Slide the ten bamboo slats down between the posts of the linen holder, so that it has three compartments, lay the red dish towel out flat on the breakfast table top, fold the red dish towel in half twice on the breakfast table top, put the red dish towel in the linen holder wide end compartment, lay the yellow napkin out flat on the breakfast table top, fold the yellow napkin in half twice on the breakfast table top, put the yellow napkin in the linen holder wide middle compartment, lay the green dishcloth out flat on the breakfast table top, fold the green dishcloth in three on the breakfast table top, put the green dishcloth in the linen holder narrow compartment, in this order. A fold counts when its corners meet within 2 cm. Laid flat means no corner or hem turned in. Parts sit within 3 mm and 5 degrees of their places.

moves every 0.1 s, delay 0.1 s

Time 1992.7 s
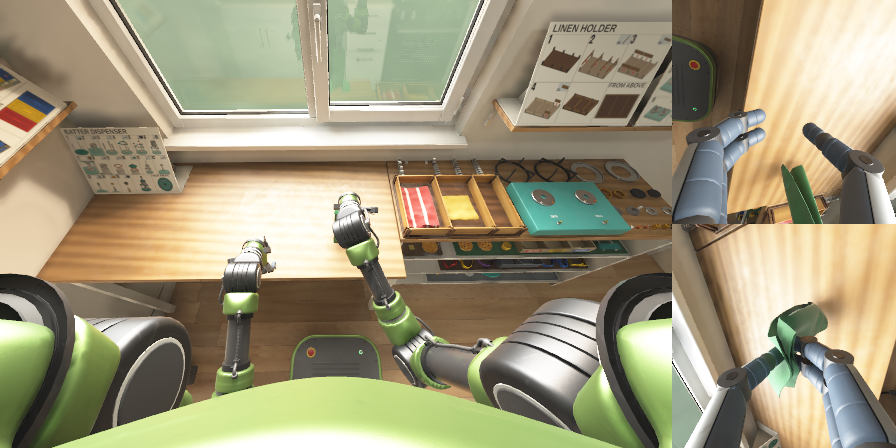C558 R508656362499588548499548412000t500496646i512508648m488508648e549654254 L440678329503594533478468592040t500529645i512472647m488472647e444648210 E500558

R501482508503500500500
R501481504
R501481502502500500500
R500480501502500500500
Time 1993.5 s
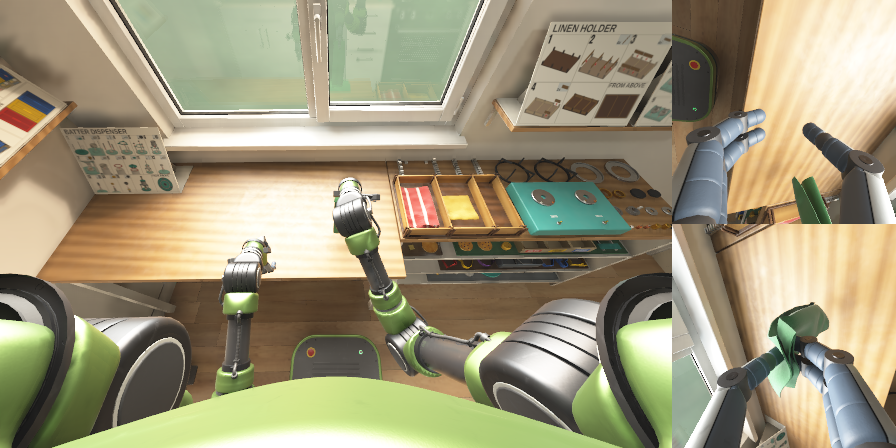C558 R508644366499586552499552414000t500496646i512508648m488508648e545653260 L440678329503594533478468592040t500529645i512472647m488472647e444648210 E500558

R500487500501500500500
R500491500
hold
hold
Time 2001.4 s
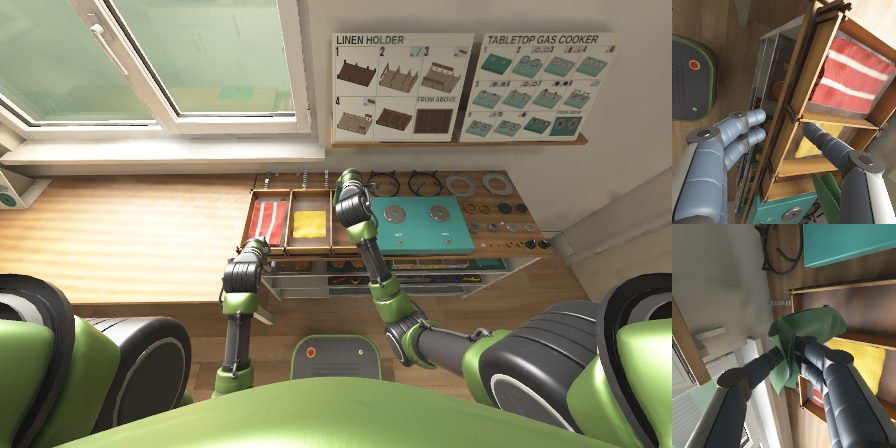C558 R510648387499573568499568427000t500496646i512508648m488508648e545652264 L440678329503594533478468592040t500529645i512472647m488472647e444648210 E500558

R501510514506500500500
R501508514505500500500
R500508514505500501500
R501508514505500501500
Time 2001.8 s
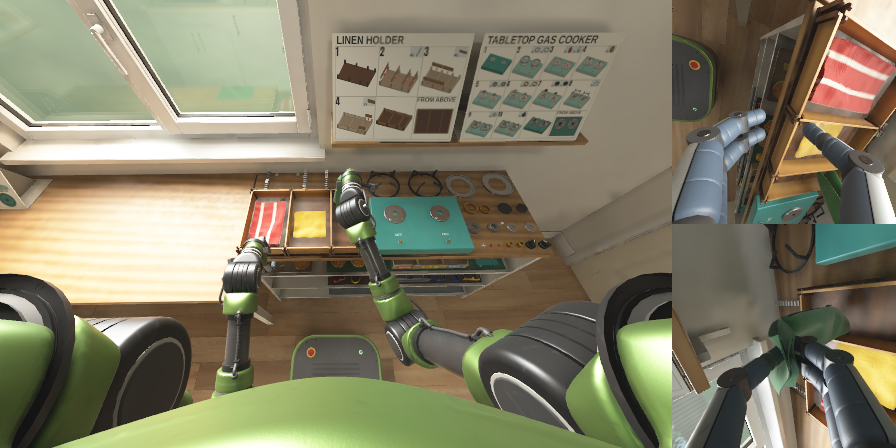C558 R510651392499568573499573432000t500496646i512508648m488508648e545652265 L440678329503594533478468592040t500529645i512472647m488472647e444648210 E500558

R501508513506500500500
R501508511506500500500
R500507509505500500500
R500505508504500500500
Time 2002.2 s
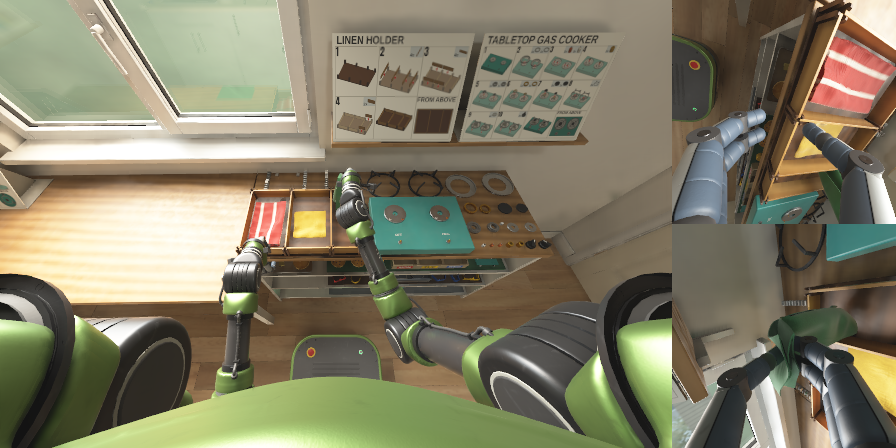C558 R510654397499564577498577436000t500496646i512508648m488508648e545652266 L440678329503594533478468592040t500529645i512472647m488472647e444648210 E500558

R499503506503500500500
R500501504
hold
hold
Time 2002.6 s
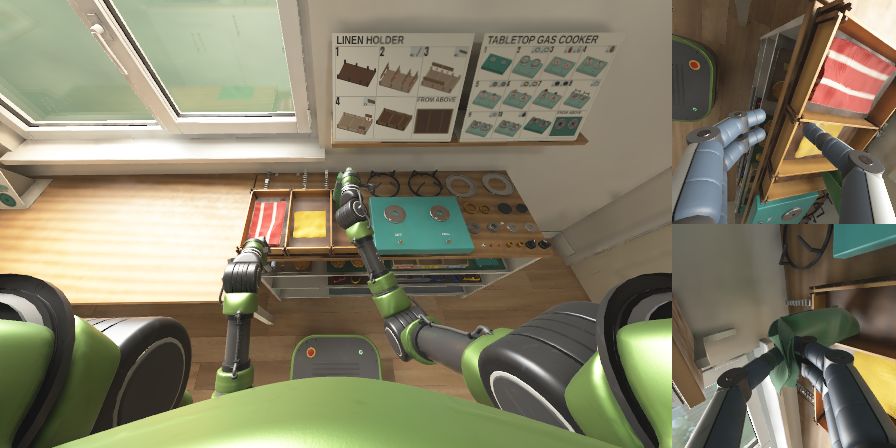C558 R510656399499562578498578438000t500496646i512508648m488508648e545652267 L440678329503594533478468592040t500529645i512472647m488472647e444648210 E500558

hold
hold
hold
hold
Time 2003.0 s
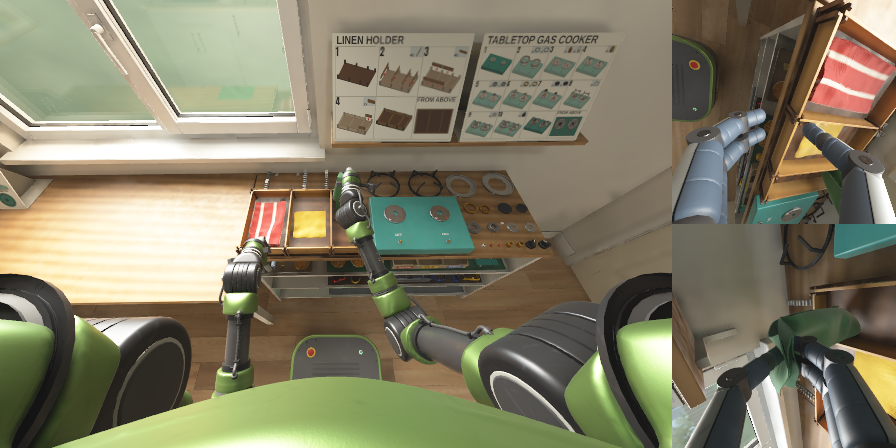C558 R510655399499562579498579438000t500496646i512508648m488508648e544652267 L440678329503594533478468592040t500529645i512472647m488472647e444648210 E500558

hold
hold
hold
hold
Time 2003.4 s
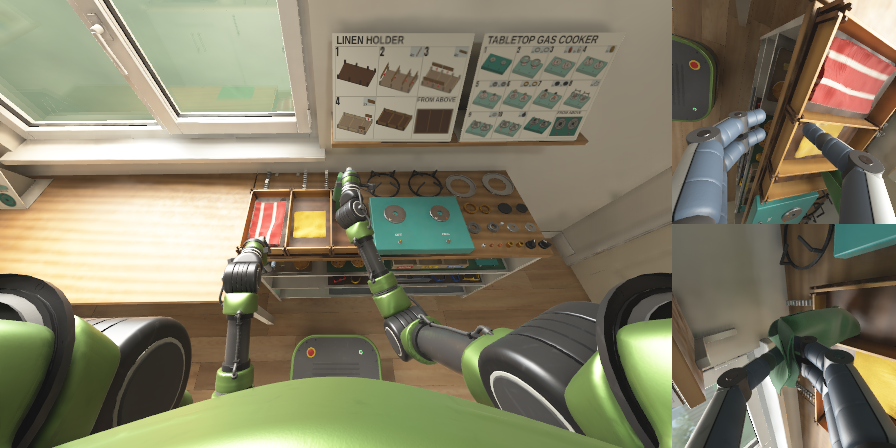C558 R510655399499562579498579438000t500496646i512508648m488508648e544652267 L440678329503594533478468592040t500529645i512472647m488472647e444648210 E500558

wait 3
R500499499
hold
hold
R500499501501500500500
R501499504
R501499509502500500500
R502499513502500500500
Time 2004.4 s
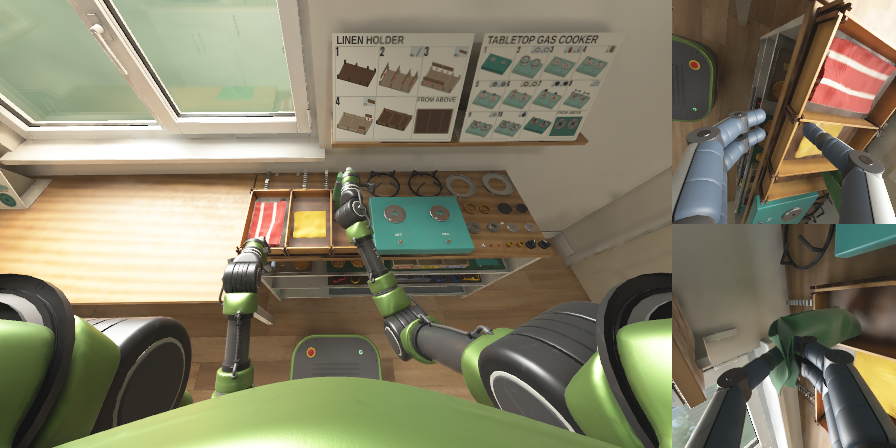C558 R510655400499561579499579439000t500496646i512508648m488508648e544651267 L440678329503594533478468592040t500529645i512472647m488472647e444648210 E500558

R502499515503500500500
R502499515
R502500516503500500500
R502500516503500500500
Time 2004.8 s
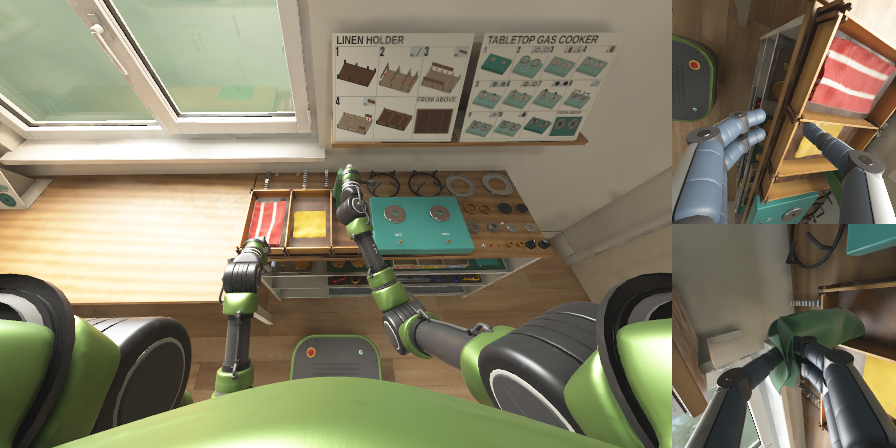C558 R510655404499559580499580441000t500496646i512508648m488508648e543651270 L440678329503594533478468592040t500529645i512472647m488472647e444648210 E500558

R502500516503500500500
R502500516
R502500515502500500500
R501500515502500500500
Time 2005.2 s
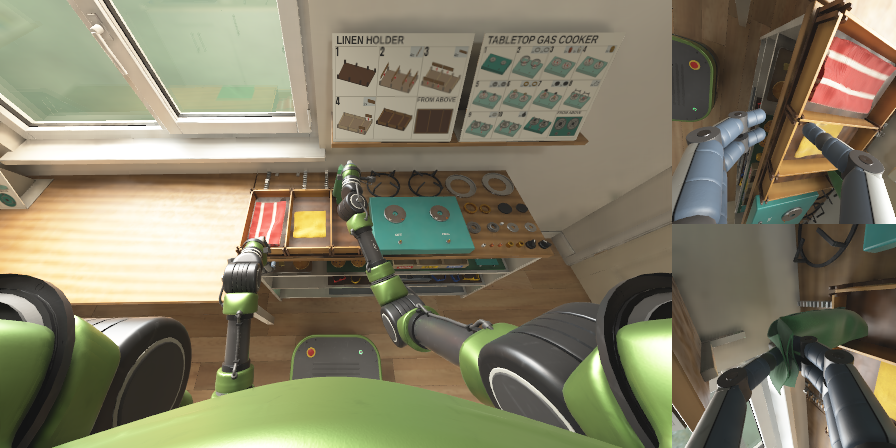C558 R511656410499557582499582443000t500496646i512508648m488508648e543649274 L440678329503594533478468592040t500529645i512472647m488472647e444648210 E500558

R501500515502500500500
R500501515502500500500
R499500513502500500500
R499499511
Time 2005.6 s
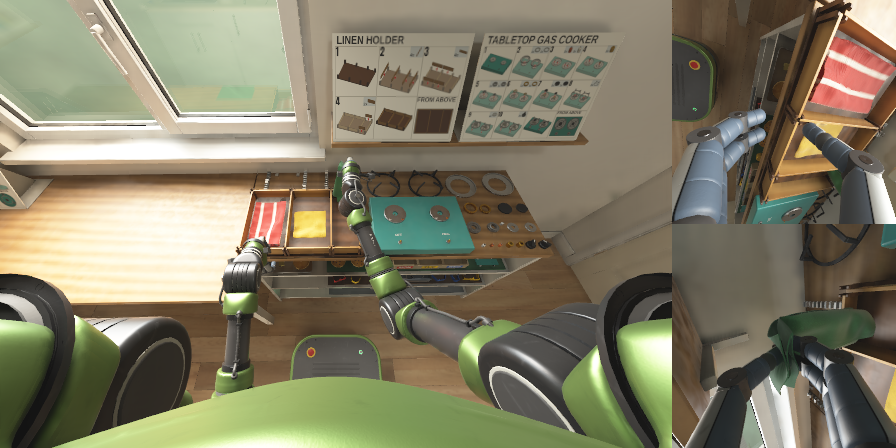C558 R511656415499556583499583444000t500496646i512508648m488508648e542648278 L440678329503594533478468592040t500529645i512472647m488472647e444648210 E500558

R500499507
R500499504501500500500
hold
hold
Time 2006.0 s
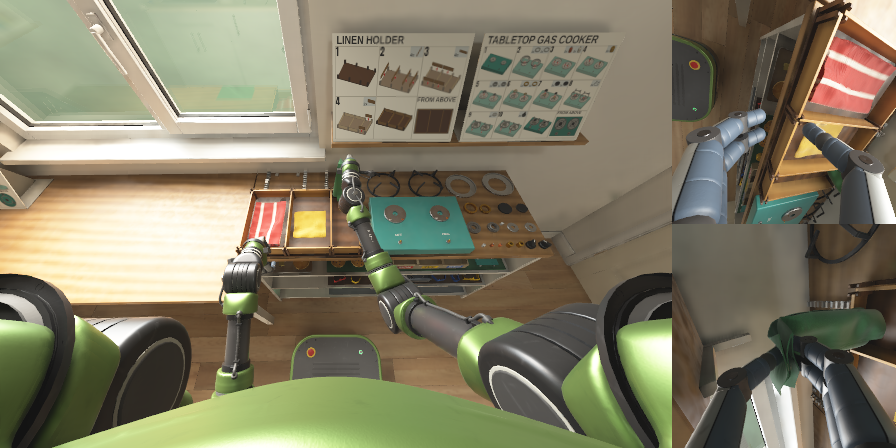C558 R510656418499555584499584445000t500496646i512508648m488508648e541647281 L440678329503594533477468592040t500529645i512472647m488472647e444648210 E500558

hold
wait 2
R501501499
R501504499
R501507498499500500500
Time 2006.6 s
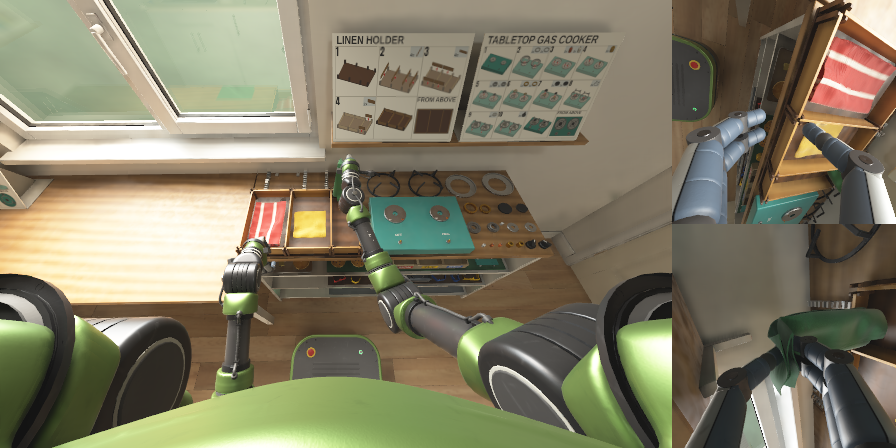C558 R510656418499554584499584446000t500496646i512508648m488508648e541647281 L440678329503594533478468592040t500529645i512472647m488472647e444648210 E500558

R501509497
R501508496498500500500
R501506494497500500500
R500503490496500501500
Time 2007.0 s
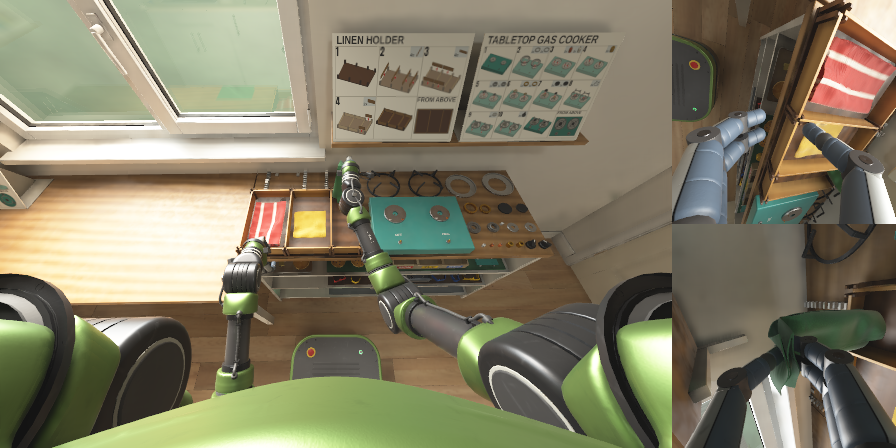C558 R511659418499555583499583445000t500496646i512508648m488508648e541647280 L440678329503594533478468592040t500529645i512472647m488472647e444648210 E500558

R500502486496500500500
R500501483496500500500
R501501481496500500500
R500502481495500500500
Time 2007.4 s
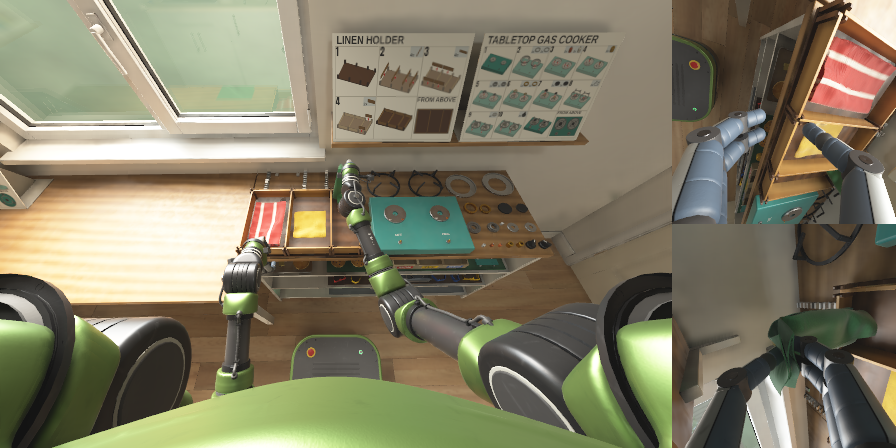C558 R511660414499559581499581441000t500496646i512508648m488508648e541648278 L440678329503594533478468592040t500529645i512472647m488472647e444648210 E500558

R500503481495500500500
R499504482495499500500
R499506482495499500500
R499506483495500500500
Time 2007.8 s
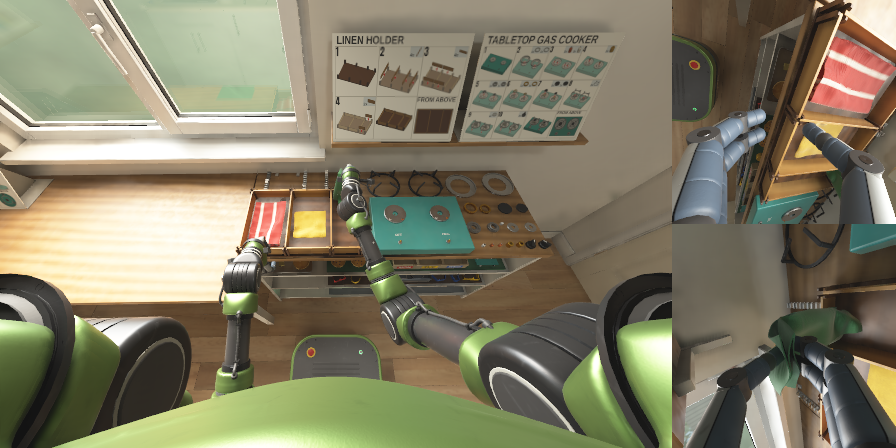C558 R510661409499563578499578437000t500496646i512508648m488508648e542649274 L440678329503594533478468592040t500529645i512472647m488472647e444648210 E500558

R500507483494500500500
R500509484494500500500
R501510483494500500500
R500511483495500500500
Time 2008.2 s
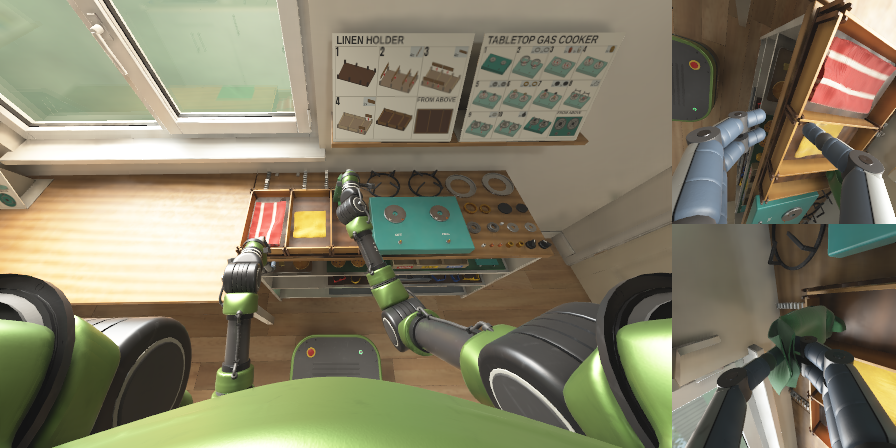C558 R510664403499568574499574432000t500496646i512508648m488508648e543650271 L440678329503594533478468592040t500529645i512472647m488472647e444648210 E500558

R500512482494500500500
R499513482495500500500
R499514481494500501500
R500515481494500500500
